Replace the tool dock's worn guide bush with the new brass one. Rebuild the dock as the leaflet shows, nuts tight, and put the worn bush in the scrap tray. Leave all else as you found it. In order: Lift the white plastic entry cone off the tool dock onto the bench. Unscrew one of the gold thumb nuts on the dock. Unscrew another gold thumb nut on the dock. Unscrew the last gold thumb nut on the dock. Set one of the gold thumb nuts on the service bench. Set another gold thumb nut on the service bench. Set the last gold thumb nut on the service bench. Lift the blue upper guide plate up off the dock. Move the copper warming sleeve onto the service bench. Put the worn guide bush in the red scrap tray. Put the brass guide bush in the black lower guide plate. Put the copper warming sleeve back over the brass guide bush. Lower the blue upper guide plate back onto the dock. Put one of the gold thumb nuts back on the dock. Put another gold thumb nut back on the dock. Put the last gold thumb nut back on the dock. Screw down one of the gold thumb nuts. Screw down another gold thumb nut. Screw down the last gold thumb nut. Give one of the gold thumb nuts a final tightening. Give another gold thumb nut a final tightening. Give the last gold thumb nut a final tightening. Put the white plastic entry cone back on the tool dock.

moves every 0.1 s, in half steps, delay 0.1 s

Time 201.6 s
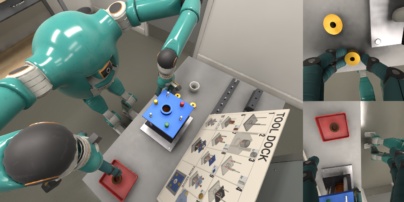C562 R457601260487599510422484560126t500425646i512574646m488574647e392561246 L509651341500600499425500434023t500521646i512480647m488480646e536580409

Lt500499500i500501500m500505500
Lt500498499i500503499m500501500
Lt500488495i500510496m500507497
Lt500478490i500517493m500513494
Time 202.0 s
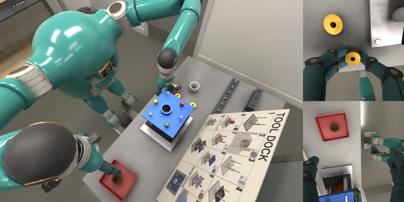C562 R457601260487599510422484560126t500425646i512574646m488574647e392561246 L509651341500600499425500434020t500520646i512482647m488483647e536580409

L500494500t500477489i500519492m500516493
L500472500t500478490
L500446500i500519492
L502416500t500478490i500520492m500516494
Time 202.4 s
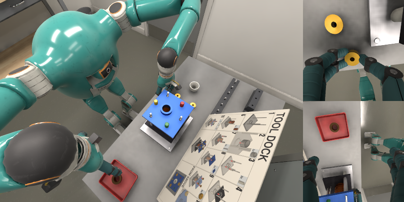C562 R457601260487599510422483560126t500425646i512574646m488574647e392561246 L509647341500600499425500434017t500517645i512483647m488484646e536577410

L502396500t500476489i500521492m500518493
L500390498e484448505
L500390498e482446501
L500390498i500521491
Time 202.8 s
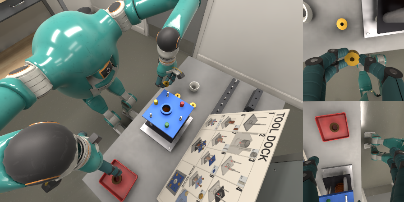C562 R457601260487599510422484560126t500425646i512574646m488574647e392561246 L509625341500600499425499434016t500517645i512483647m488484646e532567412

L498396490502494500500
L486414465502478500500
L473436437500460500500
L462466418500444500500e470464415
